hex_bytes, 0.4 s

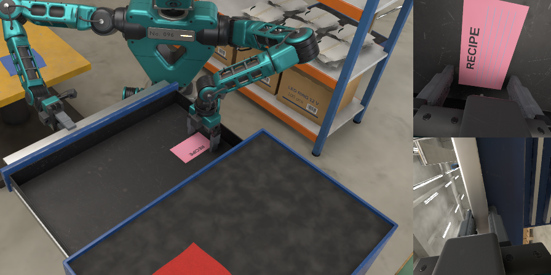R -343 940 944, 69 0 -73, 0 100 0, 24. L 61 992 990, 0 100 0, -69 0 73, 94. Camera 1856, 5 70 71, 100 -8 0

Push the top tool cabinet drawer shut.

800800800800800800FFF8017EB72F800800800000
